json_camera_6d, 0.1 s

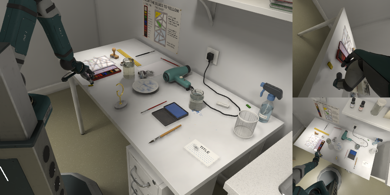R -297 -94 1312, 52 64 57, -16 -58 80, 12, tips 17 28 106, 17 66 108, 7 44 74. Base. Camera 717, 1 -81 -58
{"arm": {"position": [-0.297, -0.094, 1.312], "rotation": [-0.840, 0.505, 0.199, -0.160, -0.581, 0.798], "gripper": 0.012, "thumb": [0.017, 0.028, 0.106], "index": [0.017, 0.066, 0.108], "middle": [0.007, 0.044, 0.074]}, "base": [0.000, 0.000, 0.000]}

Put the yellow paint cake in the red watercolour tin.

{"arm": {"position": [-0.298, -0.093, 1.311], "rotation": [-0.828, 0.527, 0.194, -0.176, -0.571, 0.802], "gripper": 0.013, "thumb": [0.017, 0.027, 0.106], "index": [0.017, 0.067, 0.108], "middle": [0.007, 0.044, 0.074]}, "base": [0.000, 0.000, 0.000]}
